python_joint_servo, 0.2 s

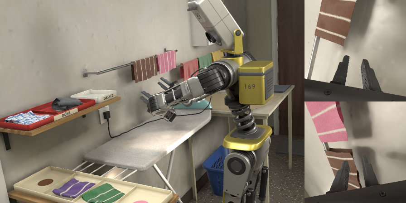R joints 51 49 -78 79 -84 -65 58, 619 -308 1120, 81 1 59, 59 1 -81, 26. L joints 68 -1 -110 65 -50 -81 36, 598 -72 1089, 87 -15 46, 46 -8 -89, 26. Torso joints 490. Base. Camera -519 1482 1513, 55 -80 -24, -84 -54 -10
right.servo_j([0.892, 0.853, -1.365, 1.383, -1.471, -1.138, 1.012])
right.gripper.move(0.026)
left.servo_j([1.181, -0.018, -1.917, 1.130, -0.879, -1.417, 0.623])
left.gripper.move(0.026)
torso.move(0.490)
base.move(0.000, 0.000, 0.000)

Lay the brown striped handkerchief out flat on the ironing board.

right.servo_j([0.892, 0.853, -1.365, 1.383, -1.472, -1.138, 1.013])
left.servo_j([1.175, -0.141, -1.918, 0.878, -0.949, -1.393, 0.732])
